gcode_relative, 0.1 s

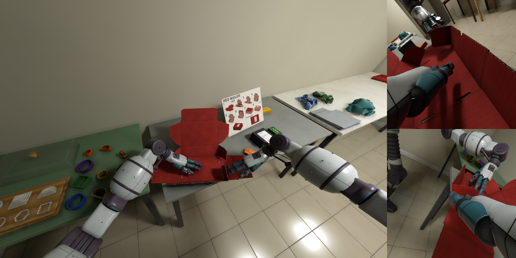R 556 -322 811, 0 0 -100, -6 100 0, 35, tips 72 128 92, 38 178 119, 6 189 127. L 587 83 771, 2 1 -100, -9 100 1, 35, tips 72 -128 91, 38 -178 119, 6 -189 126. Base. Head 0 42. Camera 156 0 1515, 74 0 -67, 0 -100 0

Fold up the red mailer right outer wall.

T1 G91 G1 X-1.1 Y-9.2 Z1.7 A0.0 B0.0 C0.0 S36.1
T1 M100 (middle) -0.1 0.8 -1.7
T2 G91 G1 X0.0 Y0.0 Z0.0 A0.0 B0.0 C0.0 S20.5
